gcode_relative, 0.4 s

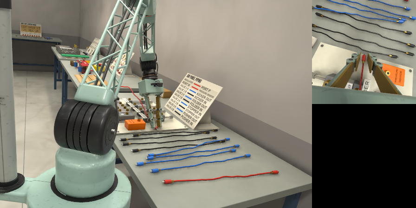R 647 -204 46, -36 -26 -90, -59 81 0, 29. Base. Camera -617 -176 534, 96 -1 -29, 3 -99 13

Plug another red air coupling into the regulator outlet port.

G91 G1 X0.0 Y0.0 Z0.0 A-0.3 B-0.4 C0.0 S0.5
